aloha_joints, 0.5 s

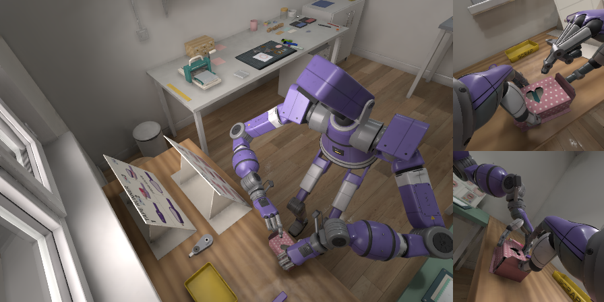R joints 64 50 -54 114 97 -14 -44, 498 -12 80, 34 62 -71, 34 62 71, 34, tips 15 13 124, 15 80 125, 6 44 74, -10 41 66. L joints 84 46 -63 113 51 -59 49, 522 64 40, -8 -28 -96, -94 33 -2, 71, tips 16 -2 124, 21 -89 125, 4 -89 125, -13 -89 122. Torso joints 344. Base. Camera 896 188 1001, -47 -50 -73, -66 74 -9
[1.466, 0.803, -1.094, 1.978, 0.888, -1.034, 0.851, 0.74, 0.016, -0.002, 0.124, 0.021, -0.089, 0.125, 0.004, -0.089, 0.125, -0.013, -0.089, 0.122, 1.122, 0.870, -0.936, 1.990, 1.700, -0.237, -0.764, 0.35, 0.015, 0.013, 0.124, 0.015, 0.080, 0.125, 0.006, 0.044, 0.074, -0.010, 0.041, 0.066, 0.344, 0.000, 0.000, 0.000]

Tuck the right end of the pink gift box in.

[1.465, 0.803, -1.094, 1.976, 0.888, -1.033, 0.850, 0.59, 0.015, -0.016, 0.124, 0.021, -0.081, 0.126, 0.004, -0.085, 0.125, -0.013, -0.087, 0.121, 1.202, 0.822, -1.007, 1.973, 1.484, -0.220, -0.531, 0.34, 0.015, 0.013, 0.124, 0.015, 0.081, 0.126, 0.006, 0.043, 0.075, -0.010, 0.041, 0.066, 0.344, 0.000, 0.000, 0.000]
